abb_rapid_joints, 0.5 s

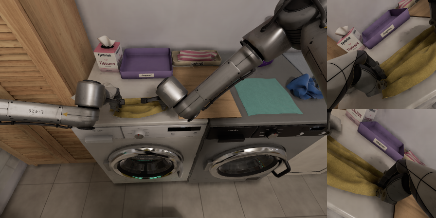R joints 101 32 -123 117 35 -60 131, 606 1 21, 5 0 -100, 100 5 5, 0, tips 18 45 133, 25 60 135, 7 58 134, -11 57 131. L joints 64 64 -89 127 24 -68 97, 596 204 20, 5 0 -100, -100 -1 -5, 0, tips 18 -45 132, 24 -61 134, 6 -61 134, -11 -58 132. Torso joints 702. Base. Head 0 49. Camera 135 2 547, 66 0 -76, 0 -100 0
T_ROB_R: MoveAbsJ [101.1,32.2,-122.8,116.7,35.0,-59.9,130.9], vmax, fine, tool0;
T_ROB_R: g_MoveTo 0.0;
T_ROB_R: Set_thumb [17.8,45.4,132.6];
T_ROB_R: Set_index [24.7,60.0,134.9];
T_ROB_R: Set_middle [6.6,58.3,134.1];
T_ROB_R: Set_ring [-11.2,56.5,131.4];
T_ROB_L: MoveAbsJ [63.8,64.5,-89.5,127.3,24.4,-68.1,96.9], vmax, fine, tool0;
T_ROB_L: g_MoveTo 0.0;
T_ROB_L: Set_thumb [17.9,-45.3,131.8];
T_ROB_L: Set_index [24.1,-60.6,134.2];
T_ROB_L: Set_middle [6.3,-60.8,133.8];
T_ROB_L: Set_ring [-11.1,-58.5,131.5];
Set_torso [701.5];
Set_base [0.0,0.0,0.0];
Set_head [0.0,48.8];

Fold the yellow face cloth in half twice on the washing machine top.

T_ROB_R: MoveAbsJ [104.0,33.3,-121.6,116.1,41.7,-56.9,127.1], vmax, fine, tool0;
T_ROB_R: Set_thumb [18.8,60.4,126.7];
T_ROB_R: Set_index [22.6,50.1,130.9];
T_ROB_R: Set_middle [6.5,55.3,132.9];
T_ROB_R: Set_ring [-11.2,55.6,131.4];
T_ROB_L: MoveAbsJ [67.4,65.0,-88.1,126.5,32.3,-67.6,93.7], vmax, fine, tool0;
T_ROB_L: Set_thumb [18.9,-57.2,126.8];
T_ROB_L: Set_index [23.0,-52.5,131.1];
T_ROB_L: Set_middle [6.2,-58.6,132.7];
T_ROB_L: Set_ring [-11.2,-59.1,131.5];
Set_base [0.1,0.0,0.0];
